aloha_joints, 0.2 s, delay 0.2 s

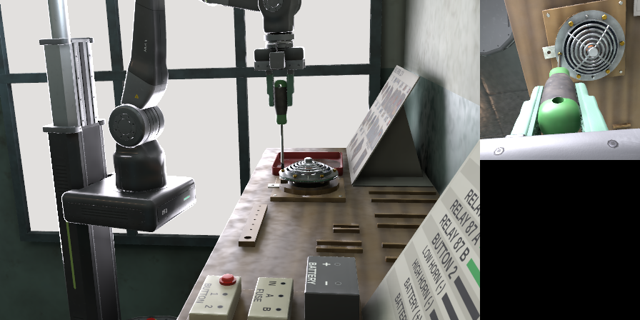R joints 0 20 81 0 78 -100, 505 -68 221, 1 0 -100, 99 16 1, 31. Torso joints 424. Base. Camera 893 -1253 378, -38 90 -23, 93 38 -4
[0.008, 0.351, 1.420, 0.003, 1.363, -1.744, 0.29, 0.424, 0.000, 0.000, 0.000]

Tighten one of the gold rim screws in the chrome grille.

[0.008, 0.352, 1.431, 0.001, 1.359, -1.249, 0.20, 0.423, 0.000, 0.000, 0.000]
